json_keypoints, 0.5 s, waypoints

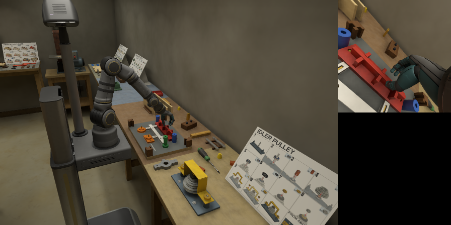R 456 62 88, -1 1 -100, 100 3 -1, 25, tips 12 21 104, 18 58 106, 3 58 106. Base. Camera -80 -1103 765, 39 82 -42, 91 -42 2
{"arm": {"points": [456.8, 60.2, 208.0, 433.5, 61.2, 88.2, 478.0, 62.7, 87.8], "thumb": [12.1, 20.7, 104.2], "index": [18.0, 57.6, 105.6], "middle": [3.2, 58.1, 105.6]}, "base": [0.0, 0.0, 0.000]}

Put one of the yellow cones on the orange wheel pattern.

{"arm": {"points": [464.3, 46.4, 240.3, 440.9, 48.3, 120.5, 485.5, 47.7, 120.1], "thumb": [13.1, 19.7, 105.2], "index": [18.0, 58.6, 105.6], "middle": [3.2, 59.1, 105.6]}}
